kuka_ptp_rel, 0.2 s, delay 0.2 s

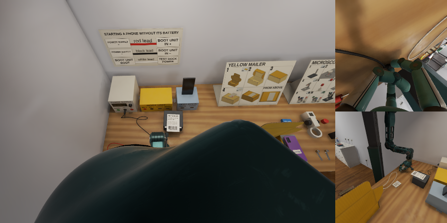R joints 39 -13 103 3 -85 143, 175 -132 10, -57 2 -82, -82 3 57, 20, tips 0 29 103, 7 4 147, -16 9 151. Torso joints 745. Base. Head -42 62. Camera 78 -43 860, 35 -31 -88, -67 -74 0

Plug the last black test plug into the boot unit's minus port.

PTP_REL {A1 -1.41, A2 -0.20, A3 2.76, A4 -0.38, A5 -3.13, A6 -1.49}
GRIP(12.7)
SET_thumb({thumb_x 0.0, thumb_y 0.1, thumb_z 1.0})
SET_index({index_x 0.4, index_y -0.9, index_z 0.6})
SET_middle({middle_x 0.4, middle_y 0.9, middle_z 1.1})
